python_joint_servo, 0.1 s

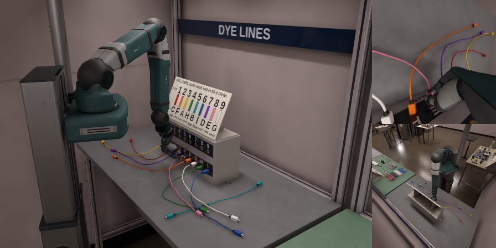R joints -46 63 120 -30 -101, 386 291 62, 75 -8 -66, -47 64 -60, 0, tips 20 39 123, 16 60 125, 6 45 62. Torso joints 878. Base. Camera 118 -1139 737, 19 92 -34, 98 -21 -1
arm.servo_j([-0.810, 1.106, 2.087, -0.519, -1.755])
arm.gripper.move(0.000)
arm.move_thumb(0.020, 0.039, 0.123)
arm.move_index(0.016, 0.060, 0.125)
arm.move_middle(0.006, 0.045, 0.062)
torso.move(0.878)
base.move(0.000, 0.000, 0.000)

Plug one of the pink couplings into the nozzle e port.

arm.servo_j([-0.803, 1.108, 2.067, -0.513, -1.763])
arm.move_thumb(0.020, 0.068, 0.108)
arm.move_index(0.022, 0.027, 0.108)
arm.move_middle(0.006, 0.045, 0.063)
